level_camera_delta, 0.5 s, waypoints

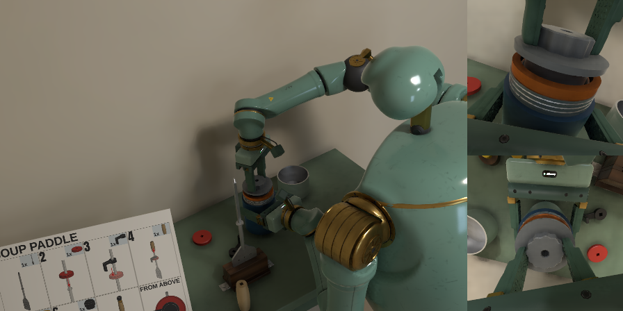R -51 1067 1342, 0 100 0, -49 0 -87, 47. L -57 1146 1349, -69 15 71, 72 0 69, 91. Base. Camera 1223, -6 59 81, 99 10 0

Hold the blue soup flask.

R500504499500500500480 L500499500500500500481 B500500500
